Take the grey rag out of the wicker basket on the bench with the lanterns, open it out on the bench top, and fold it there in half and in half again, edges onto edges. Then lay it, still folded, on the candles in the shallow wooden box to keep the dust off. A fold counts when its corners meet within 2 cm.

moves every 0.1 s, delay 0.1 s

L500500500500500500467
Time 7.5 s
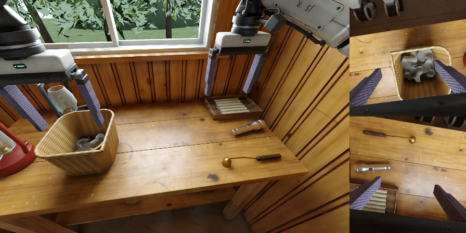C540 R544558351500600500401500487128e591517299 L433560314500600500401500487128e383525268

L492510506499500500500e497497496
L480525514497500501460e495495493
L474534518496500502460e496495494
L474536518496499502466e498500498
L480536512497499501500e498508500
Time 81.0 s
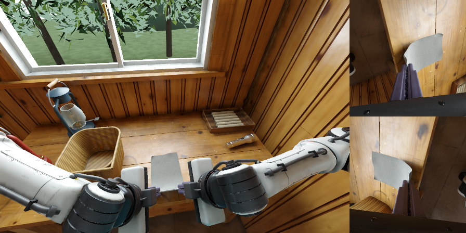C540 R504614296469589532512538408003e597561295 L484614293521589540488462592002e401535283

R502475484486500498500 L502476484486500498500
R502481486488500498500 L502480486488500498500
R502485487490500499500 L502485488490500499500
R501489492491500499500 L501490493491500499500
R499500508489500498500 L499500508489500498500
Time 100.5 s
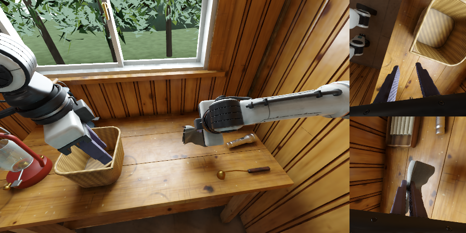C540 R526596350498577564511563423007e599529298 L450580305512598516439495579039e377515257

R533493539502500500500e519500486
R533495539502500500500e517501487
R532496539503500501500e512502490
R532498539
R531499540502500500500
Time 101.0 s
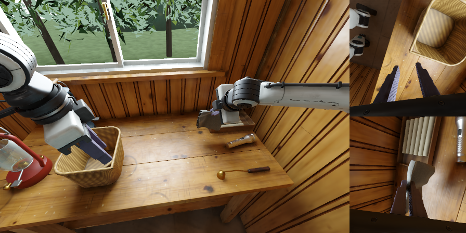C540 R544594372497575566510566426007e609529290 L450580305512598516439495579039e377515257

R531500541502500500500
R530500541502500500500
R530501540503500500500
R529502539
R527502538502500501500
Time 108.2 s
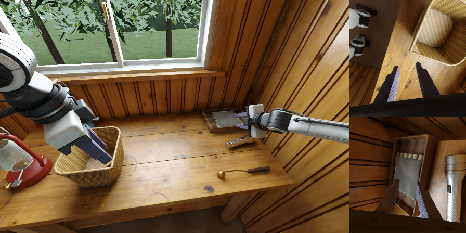C540 R580613378497566575509575434043e624544273 L450580305512598515439495579039e377515257

R496468482487499499503
R494469486486499499500
R493469488486499499504e495482507
R493468488486499500500
R494470489487499500500
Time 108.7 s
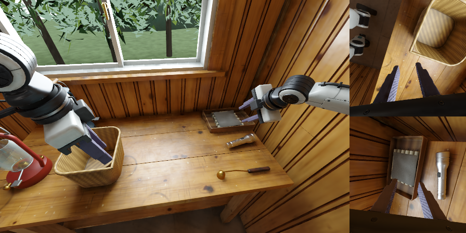C540 R577596369497582557511557419050e626535271 L450580305512598515439495579039e377515257

R495482493491499500500
hold
hold
hold
hold
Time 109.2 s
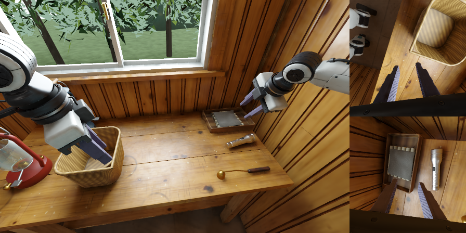C540 R576589367496587548512549413050e624531274 L450580305512598516439495579039e377515257

hold
hold
hold
hold
hold
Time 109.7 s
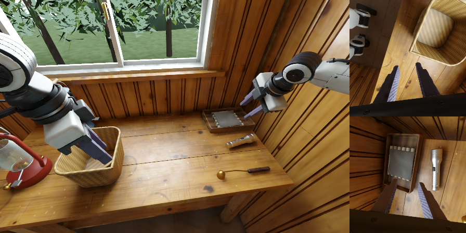C540 R576589367496587549512549413050e624531274 L450580305512598516439495579039e377515257

done
